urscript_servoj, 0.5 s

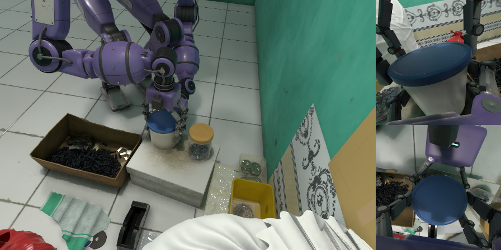R joints 53 32 -32 110 24 -100 105, 486 -85 223, -1 -3 -100, 82 57 -3, 115. L joints 35 14 -23 74 133 -28 41, 494 -95 170, 56 -80 -21, -82 -57 0, 104. Torso joints 5. Camera 1011 -389 839, -55 43 -72, 58 82 6
servoj([0.9208, 0.5638, -0.5560, 1.9171, 0.4226, -1.7382, 1.8403]) # right
rq_move(26) # right
servoj([0.6127, 0.2444, -0.4070, 1.2904, 2.3209, -0.4911, 0.7220]) # left
rq_move(48) # left
set_torso([0.005])

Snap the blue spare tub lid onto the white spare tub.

servoj([0.9107, 0.5589, -0.5649, 1.8861, 0.4039, -1.6990, 1.8338]) # right
rq_move(56) # right
servoj([0.6118, 0.2455, -0.4072, 1.2926, 2.3215, -0.4919, 0.7234]) # left
rq_move(59) # left
